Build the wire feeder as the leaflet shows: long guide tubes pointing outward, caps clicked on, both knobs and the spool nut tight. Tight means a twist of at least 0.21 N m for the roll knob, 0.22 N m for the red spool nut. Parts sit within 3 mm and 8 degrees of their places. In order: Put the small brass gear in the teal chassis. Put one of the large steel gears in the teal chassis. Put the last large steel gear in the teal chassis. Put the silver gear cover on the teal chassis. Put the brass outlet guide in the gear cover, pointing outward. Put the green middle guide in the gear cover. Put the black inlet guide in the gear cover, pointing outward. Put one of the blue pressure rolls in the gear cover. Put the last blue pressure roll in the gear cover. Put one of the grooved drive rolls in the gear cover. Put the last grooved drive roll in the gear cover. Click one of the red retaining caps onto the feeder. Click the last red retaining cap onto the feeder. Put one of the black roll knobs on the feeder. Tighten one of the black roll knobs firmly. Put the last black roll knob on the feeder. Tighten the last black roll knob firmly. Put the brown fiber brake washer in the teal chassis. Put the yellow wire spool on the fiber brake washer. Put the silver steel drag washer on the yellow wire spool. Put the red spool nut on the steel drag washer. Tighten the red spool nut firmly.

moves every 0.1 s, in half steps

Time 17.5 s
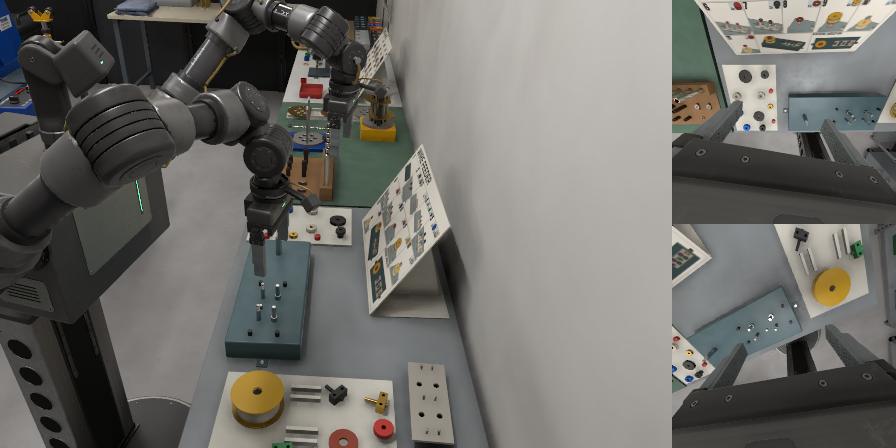C534 R472654446500600500474500403110e433573397 L505638540500600500474500403110e448564569

hold
R500496500 L500496500
R500484500e500484500 L500484500e500484500
R500470500e500468500 L500470500e500468500
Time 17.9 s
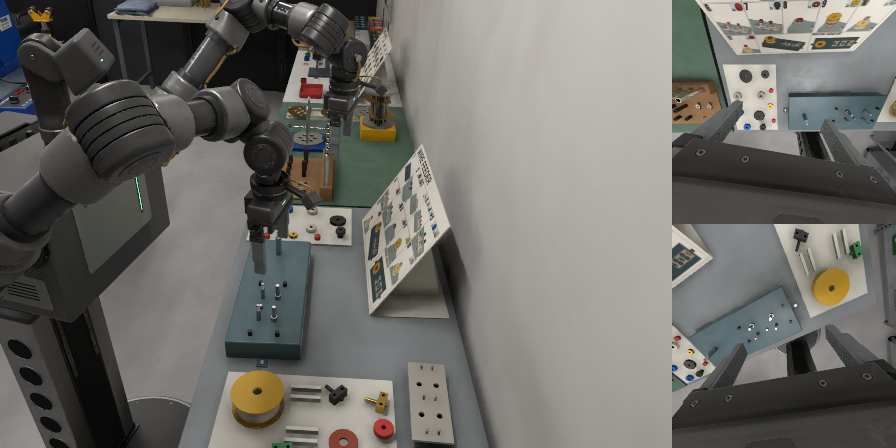C534 R472651446500600500474500403110e432571397 L505636540500600500474500403110e448563568

R498456499e500458500 L498456499e500458500
R498448499e496454501 L498446499e497454495
R500446500e496452501 L500446500e497454495
R500454500e497456501 L500454500e499456497
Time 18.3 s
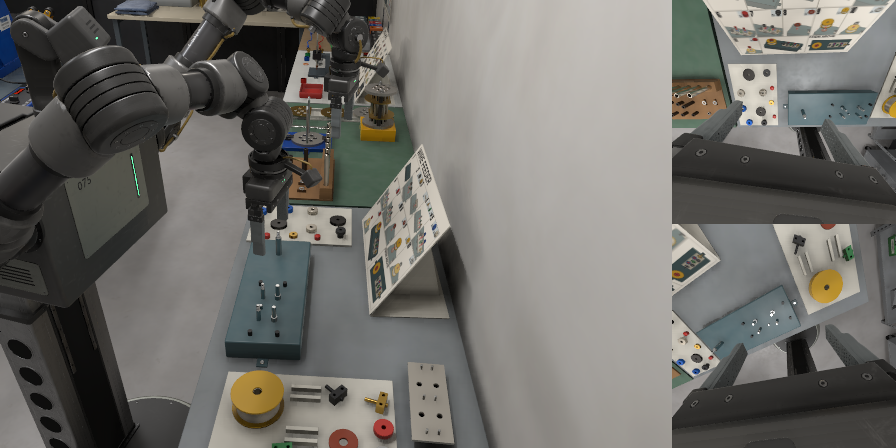C534 R472640446500600500474500403110e432562397 L505625540500600500474500403110e448554568

R500460500e500460500 L500460500e500460500
R500462500e500460500 L500462500e500460500
R500462500e501460498 L498462499e501460503
R498462499e503460499 L498460499e501460503
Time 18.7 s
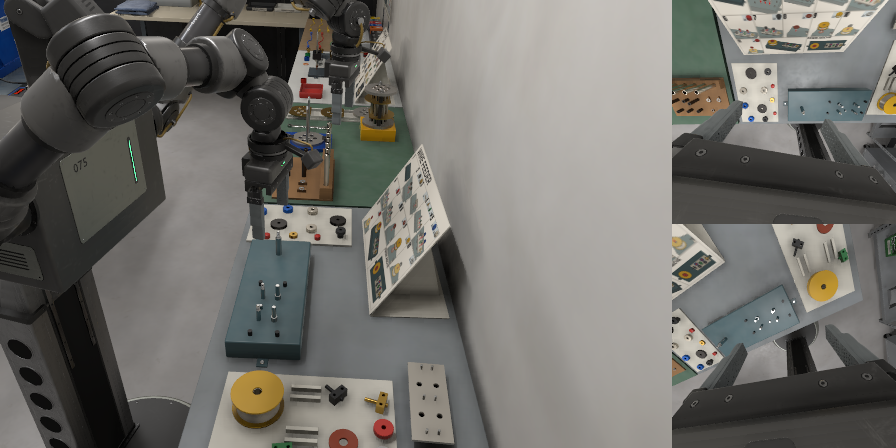C534 R472633446500600500474500403110e432553397 L505618540500600500474500403110e448545568

R498456499e500458500 L500456500e500456500
R500458500e500458500 L500458500e500458500
R500464500e503462499 L498464499e501462503
R500478500e507472498 L500478500e504470508
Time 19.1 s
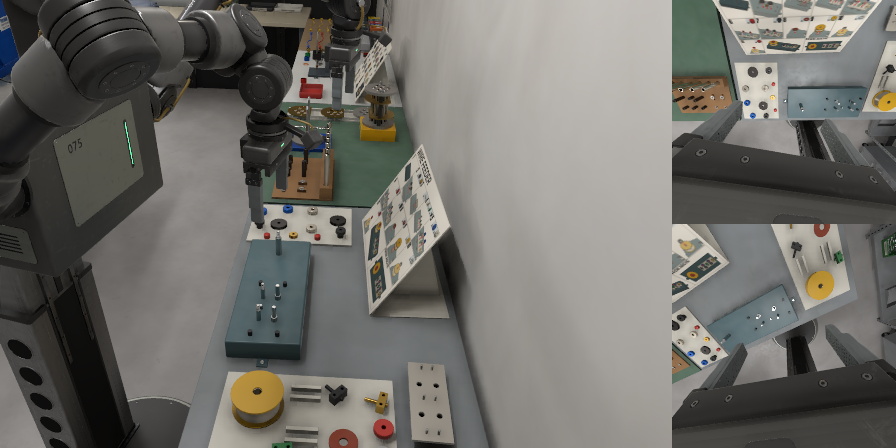C534 R472625446500600500474500403110e432544397 L505609540500600500474500403110e448536568

hold
hold
R501500498
hold
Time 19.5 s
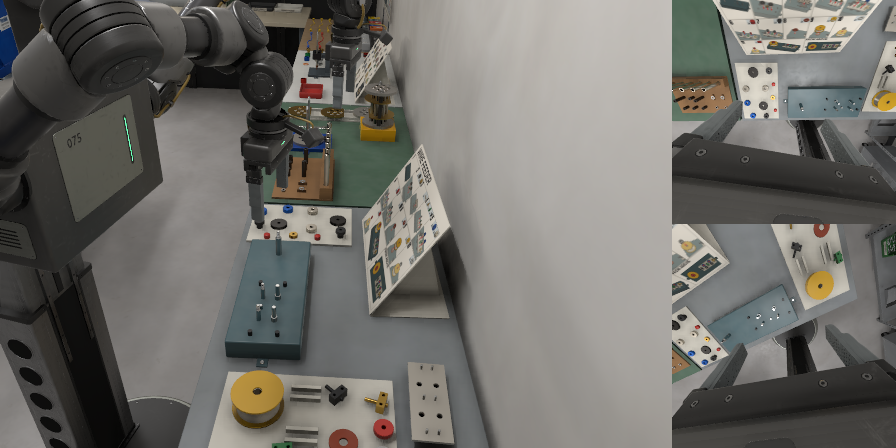C534 R472624446500600500474500403110e433543397 L505608540500600500474500403110e448535569

hold
hold
L499500502
L499500510498502499500
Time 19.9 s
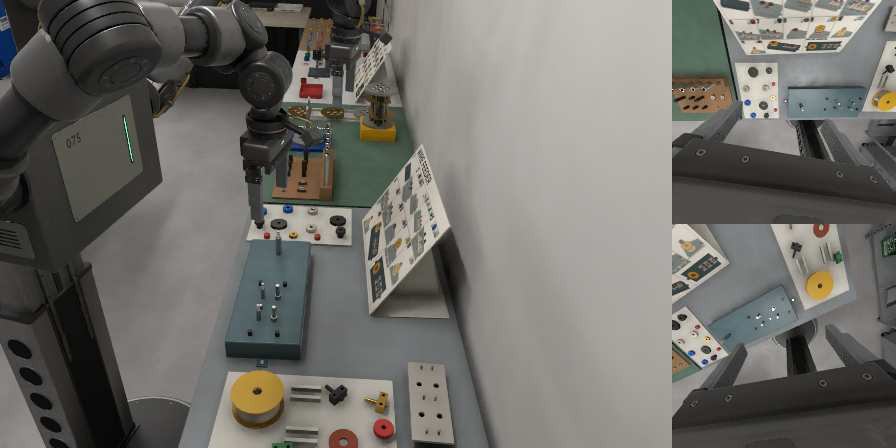C534 R472624446500600500474500403110e433543397 L505608540500600500474500403110e448535569

L498502518499506497500
L497504529497510497500
L495506536495512496500
L495508544495514496500
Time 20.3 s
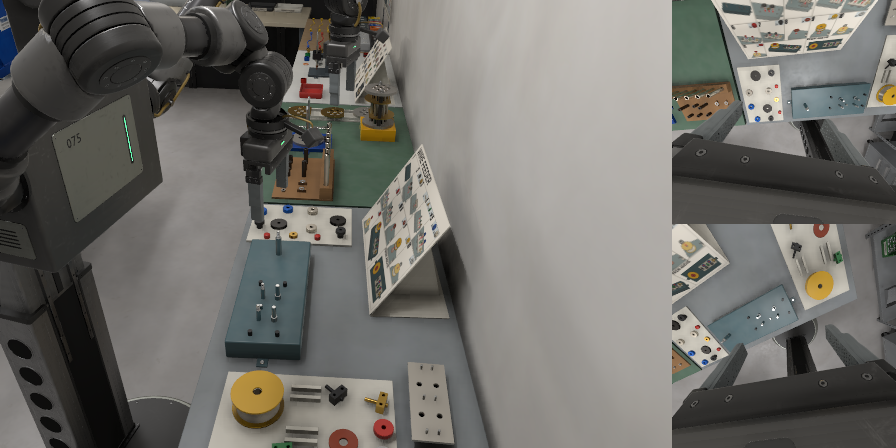C534 R472624446500600500474500403110e433543397 L505610546502600497467498406110e446536575

L492514552494518494500e473512546
L491518556492520493500
L487526557492524493500
L484532558490528493500e465530565
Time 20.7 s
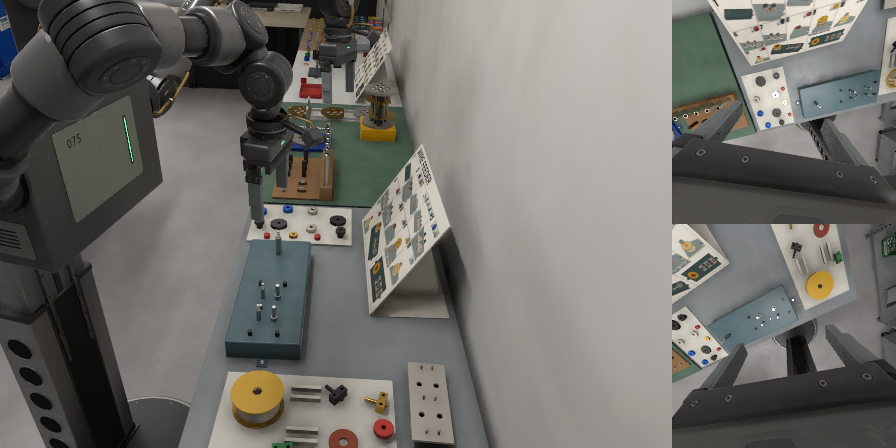C534 R472624446500600500474500403110e433543397 L503614558506599490451494413110e440540586

L482542557488530490500
L480550550487534488500e458548573
L476560543485538487500
L476568530483542486500e461568572
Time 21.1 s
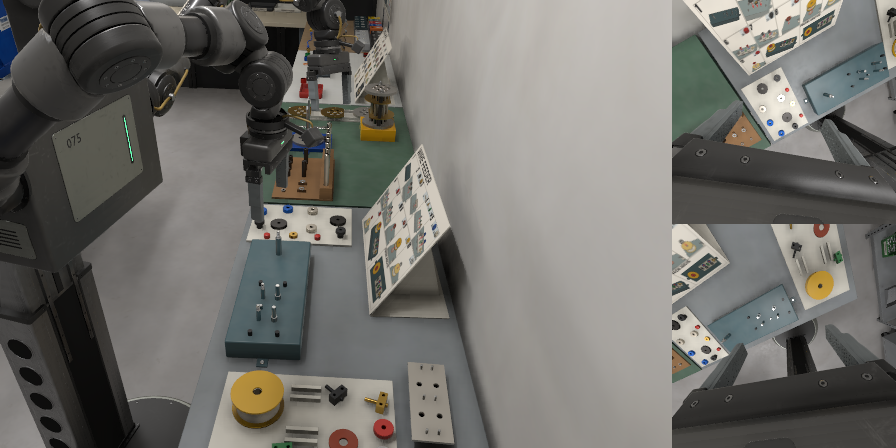C534 R472624446500600500474500403110e433543397 L498626569510597477430491430110e431550602

L474578515481546481500
L475580500479546479500e465588565
L472578495482532484500
L470560503485506495500e470570541
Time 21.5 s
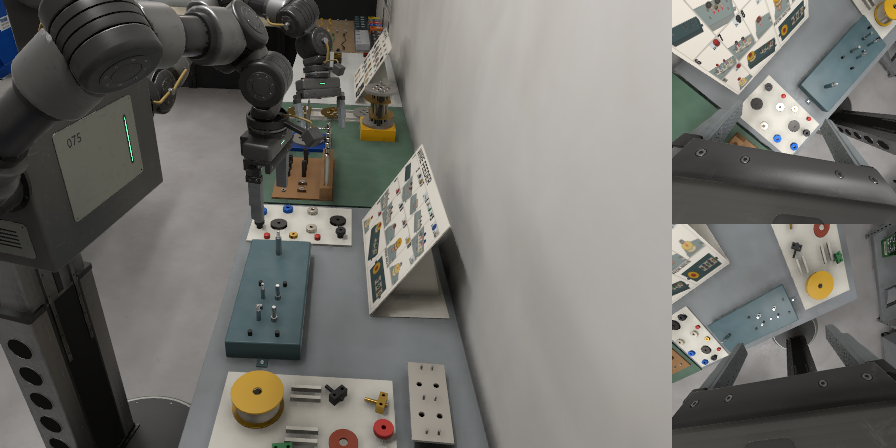C534 R472624447500600500474500403110e433543397 L493642570513591461413492452110e424569616

L470548508487488507500
L471542506488480511500
L471546499490480512500e481558521
L474546490490484512500e488560517
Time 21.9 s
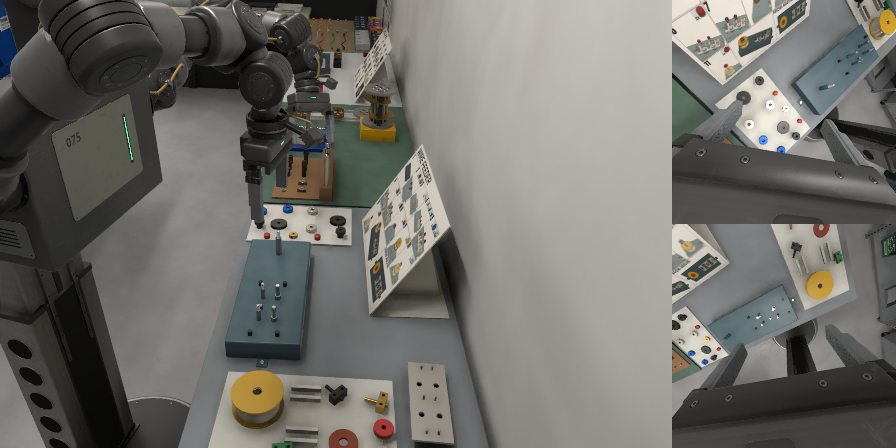C534 R472624446500600500474500403110e433542397 L487651570513588455419483443110e419581621

L477548480490486513500e496560513
L478546470489488515500e503558509
L480546462491490514500e511558505
L483542455491494514500e520556502
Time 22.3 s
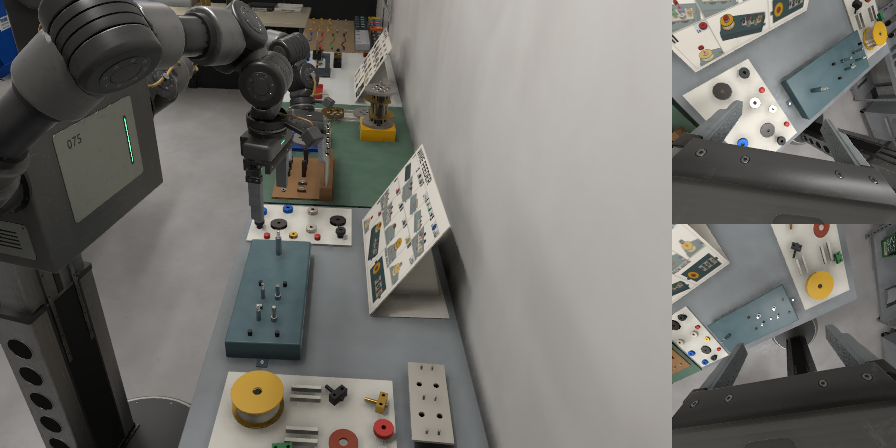C534 R472624446500600500474500403110e432543397 L482662564508586449428469438110e419594624

L484538449493498515500
L488534444494500513500e534546492
L486534443498502512500
L490524445501502511500e540538485
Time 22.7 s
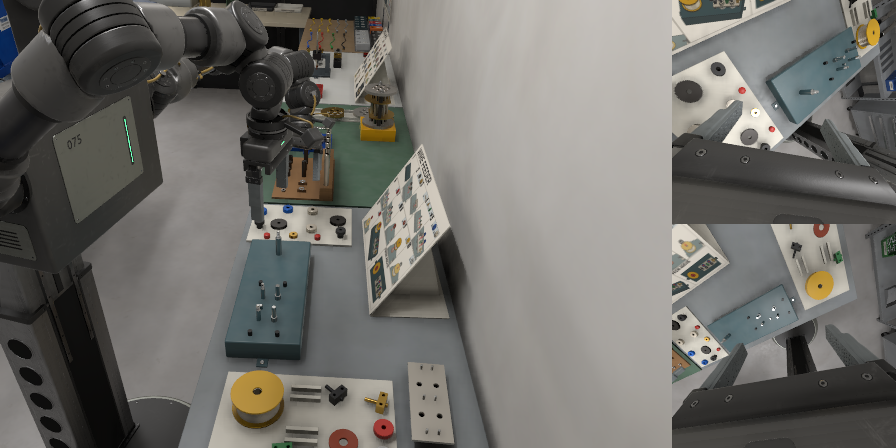C534 R472624446500600500474500403110e432543397 L480669553500584446431461439110e426604622

Re504496499 L489518446501504511500e545522483
L491516449503506509500e548514481
L492514451508508507500e553508479
L494510458511508505500e553500477
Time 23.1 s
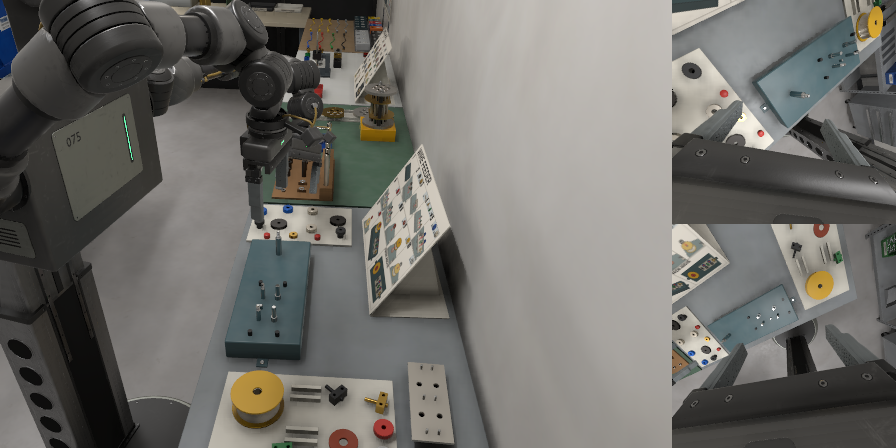C534 R472624446500600500474500403110e433542397 L478673542492586450431459440110e436608618

Re500502500 L496504467511506505500e548490475
L496502474513506504500e547482477
L498500480516506501500e544478474
L498498487519506500500e542474471
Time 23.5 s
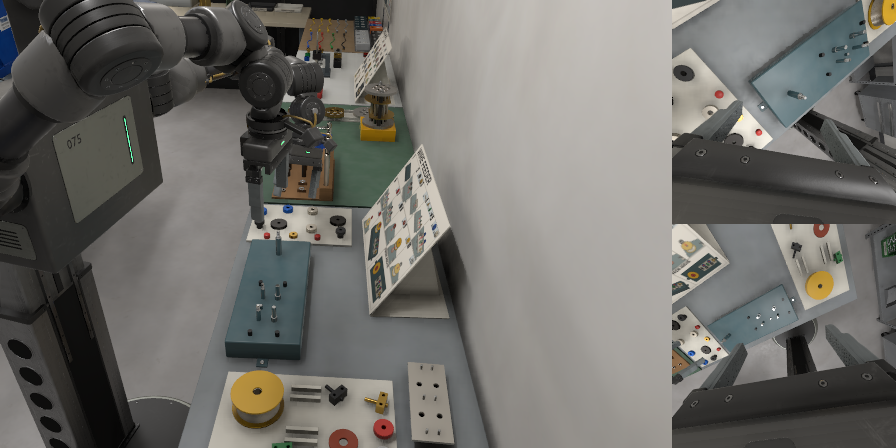C534 R472624446500600500474500403110e433543397 L477673536488591460429464439110e446605613

L502494494519504500500e538468472
L504492501518502497500e529462475
L505492506518502495500e526462479
L505490510518502495500e524460478
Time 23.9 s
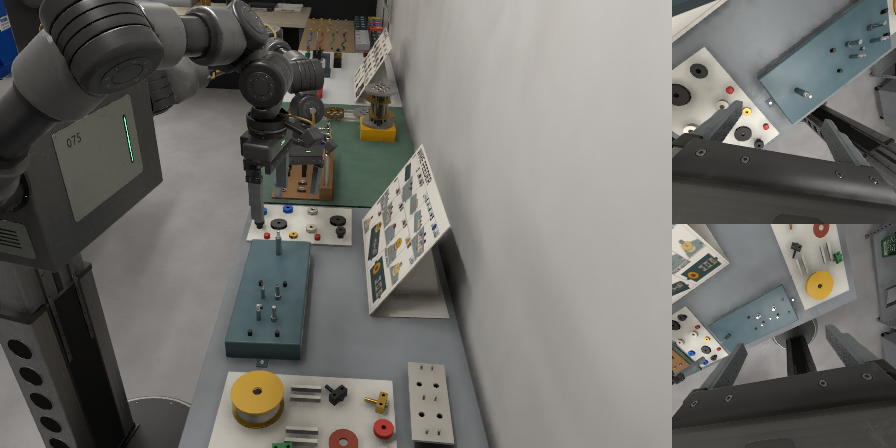C534 R472623446500600500474500403110e433543397 L478672537490596473427474436110e452597608

L506488514520500496500e521458479
L507486519518498495500e512460481
L508486521518498495500e509460484
L508484521516498495500e509462484
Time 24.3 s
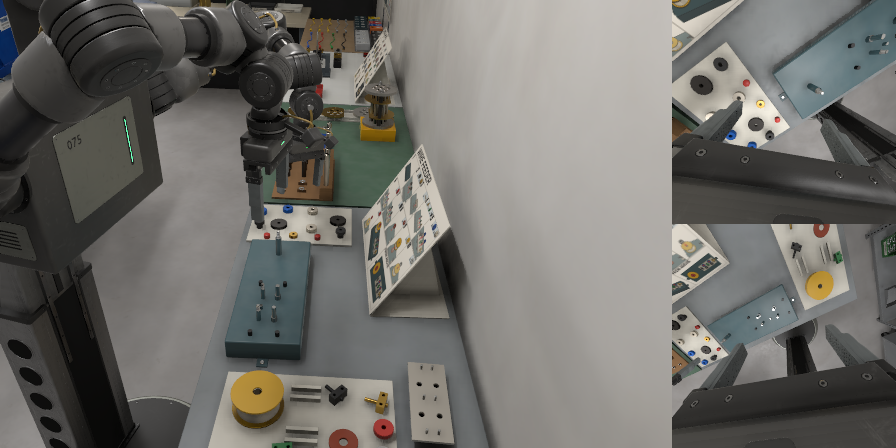C534 R472624446500600500474500403110e433543397 L480669541494599486427486433110e456589604

L508484521514498494500e507464485
L506486521514498494500
L507488519512498495500e502472488
L505488516509498497500
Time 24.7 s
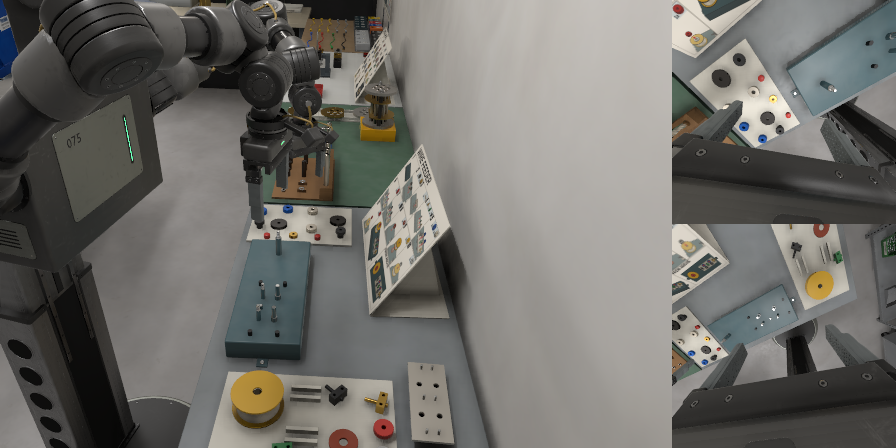C534 R472624446500600500474500403110e433543397 L481666545498600495428495431110e456582601

L504488514509498497500e500476492
L502492513507498498500
L503494509505498497500
L501496504e499490496
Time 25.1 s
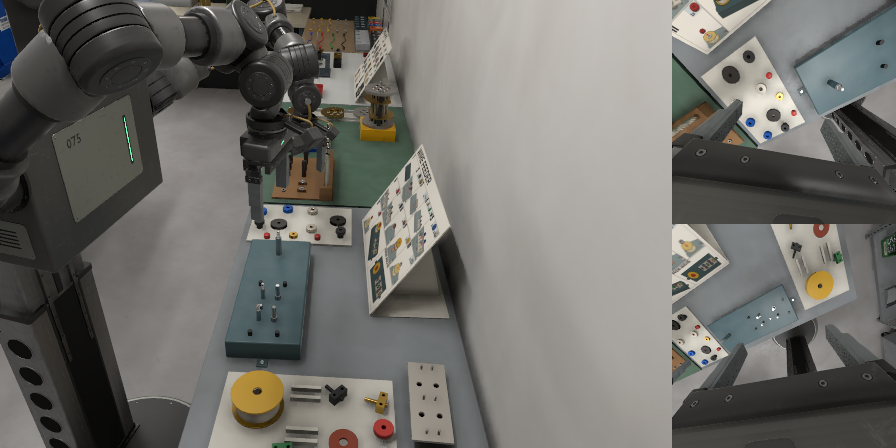C534 R472624446500600500474500403110e433543397 L482665548500600499429499429110e456579600

hold
L500498500
hold
hold
R499508489500506500500e494494492 L497508501500504500497
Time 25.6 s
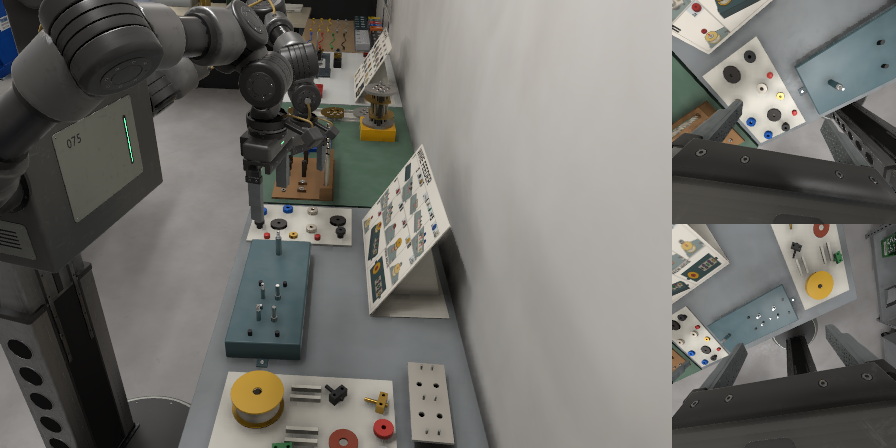C534 R472624446500600500474500403110e433543397 L482664548500600500429500429110e456577600

R498518474500514500500e491492481 L496518505500510500491
R495530455500522500500 L492528506500516500500
R495538442500528500500 L489536507500520500487
R496544434500532500500 L489540507502522501500
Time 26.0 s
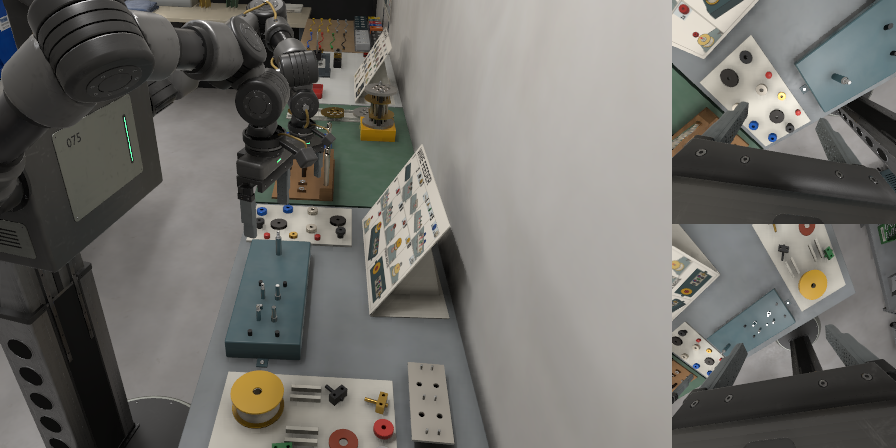C534 R471629438500600500460500408110e432544389 L480670549500600500422500437094e456581601

R496544434500532500500 L491540508500524500494
R496544434500534500500 L491542510500524500500
R495542436500532500500 L488542511501522498494
R495544436500532500500 L488540511501522498500
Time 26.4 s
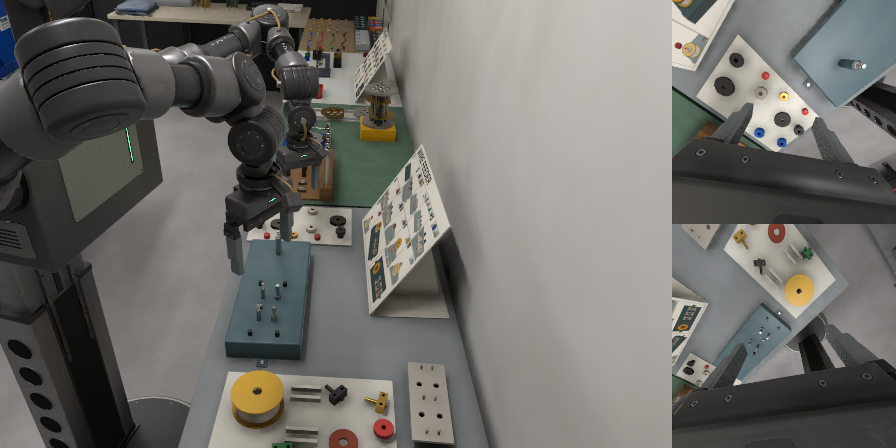C534 R470639424500600500439500421110e433550376 L478679551500600500412500452082e457586602

R496544434500534500500 L489540509500524500494e496534511
R497544434500534500500 L491540510500524500500
R497542434500532500500 L491540510500522500495
R495538442500528500500 L491534508500520500500
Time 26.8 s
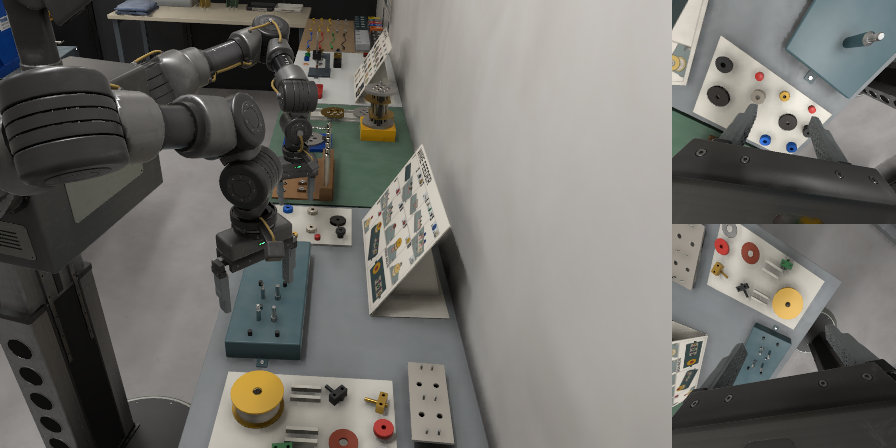C534 R470648410500600500421500438110e432558364 L476688553500600500405500468071e456592604

R494532452500522500500e492516466 L491528508500516500500
R496522465498516499500 L494522506500512500500e495522509
R496512478498512499500 L496516505500508500500
R497508489 L497508503
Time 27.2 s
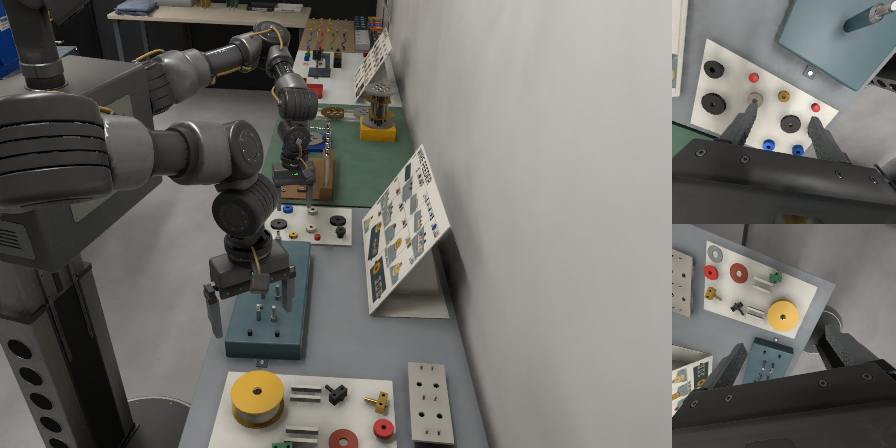C534 R469654402500600500414500449110e430561359 L475693555499600500403499477071e456597605

L500500500499500497503
hold
L501498498500500500500
R499498502 L500500500500500500495
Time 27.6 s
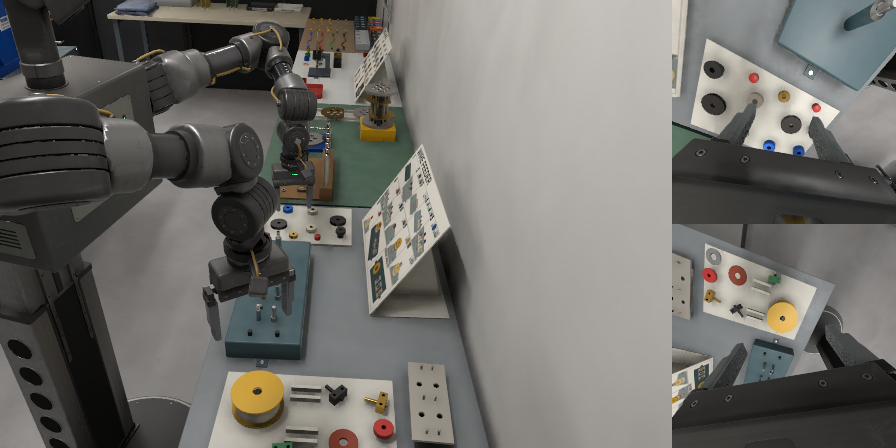C534 R469654401500600500413500450110e430561358 L475693555500600500403500477074e455597605

L500500500500500500500
hold
R500500500
hold
hold
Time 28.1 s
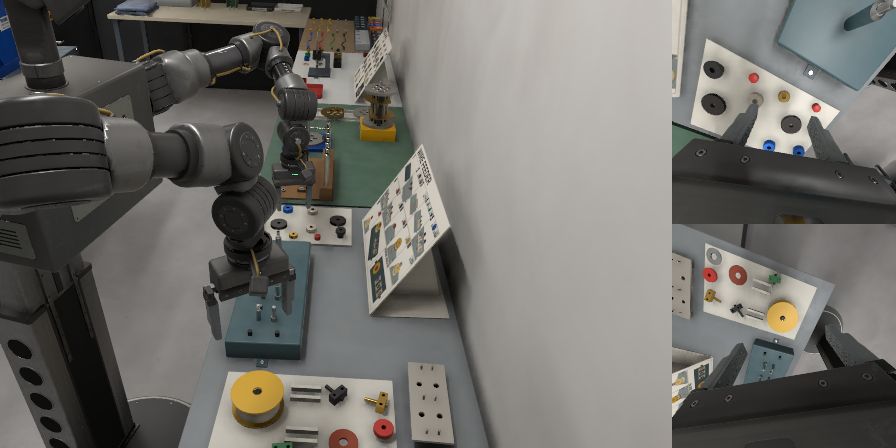C534 R469654401500600500414500450110e430561359 L475693555500600500403500477070e455597605

L500510500500506500496
L499520502500510500486e503518499
L499534502500516500500
L499544502500520500490e505532497
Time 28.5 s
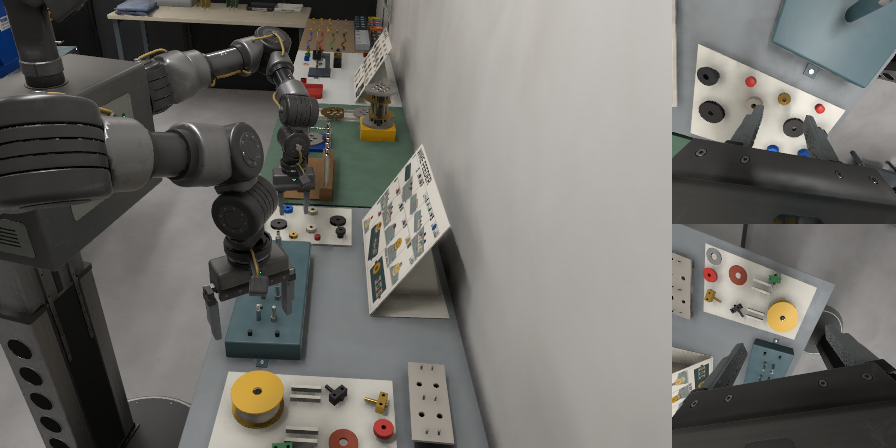C534 R469654401500600500414500450110e431561359 L475698555500600500401500486049e456600605

L497550501500522500500
Re498500499 L497548501500522500496e503536499
L497548501500518500500
L499546502500512500500
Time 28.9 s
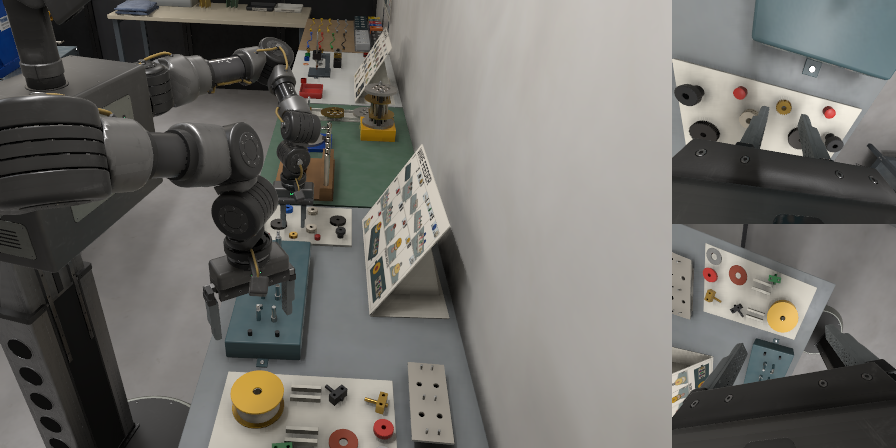C534 R469654401500600500414500450110e430561359 L475709555499600500400499501042e457607604

L500542500
L500536500
L500526500
L498516499
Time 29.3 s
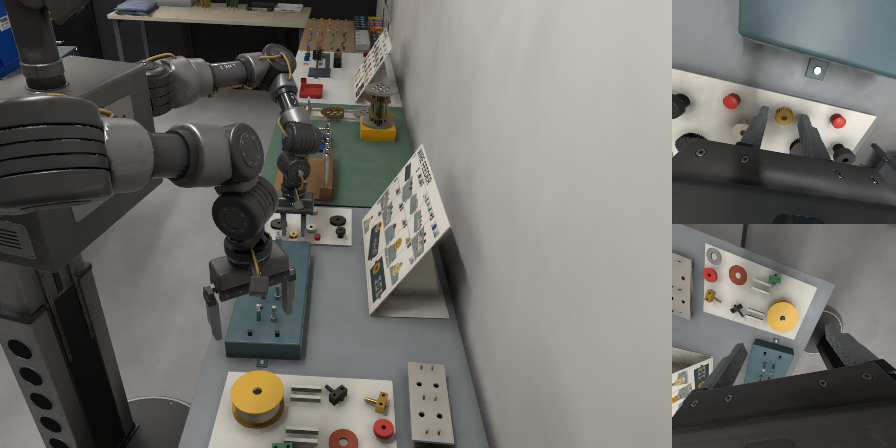C534 R469654401500600500414500450110e430561359 L475716555499600500400499502042e459611602

L500508500
hold
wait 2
L500500500500500500496
hold
